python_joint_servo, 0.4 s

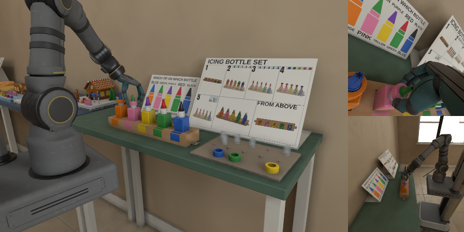R joints -12 5 30 119 -48 50 95, 409 190 116, -1 0 -100, 92 -40 -1, 26, tips 13 20 104, 20 58 106, 5 58 105. Torso joints 509. Base. Camera -97 -661 329, 62 74 -28, 76 -65 -4
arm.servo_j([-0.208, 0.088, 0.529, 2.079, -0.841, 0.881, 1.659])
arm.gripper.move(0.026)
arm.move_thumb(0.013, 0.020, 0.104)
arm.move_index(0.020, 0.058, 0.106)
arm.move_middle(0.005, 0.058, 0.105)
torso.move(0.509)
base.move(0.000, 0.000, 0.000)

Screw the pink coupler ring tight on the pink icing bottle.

arm.servo_j([-0.379, 0.467, 0.455, 1.611, -0.692, 1.575, 2.405])
arm.gripper.move(0.011)
arm.move_thumb(0.015, 0.035, 0.100)
arm.move_index(0.019, 0.048, 0.103)
arm.move_middle(0.005, 0.051, 0.103)
